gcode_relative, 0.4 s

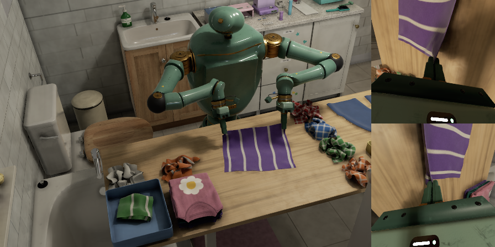R 405 -126 85, 46 3 -89, 88 6 46, 2. L 452 156 72, 45 -16 -88, -87 15 -47, 2. Base. Camera 1736 -585 1243, -77 16 -62, 26 96 -7

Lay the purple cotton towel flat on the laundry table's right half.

T1 G91 G1 X-20.5 Y7.7 Z-21.1 A-4.8 B1.8 C-6.2 S3.4
T2 G91 G1 X-10.0 Y3.0 Z-15.0 A0.1 B0.2 C-0.9 S3.4
